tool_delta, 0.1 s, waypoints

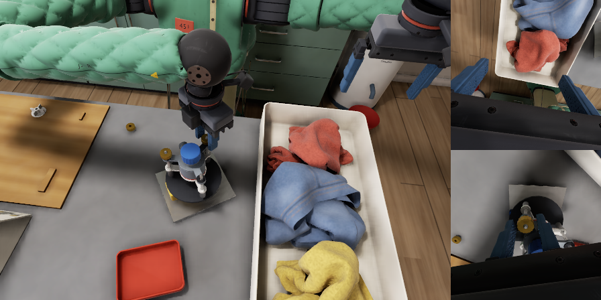R -25 489 371, 0 100 0, 66 0 -75, 33. L 287 338 379, 0 100 0, -99 0 11, 110. Base. Camera 1470, 3 82 57, 100 -3 0

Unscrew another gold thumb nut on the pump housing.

R501500499500500531500 L500500500 B500500500
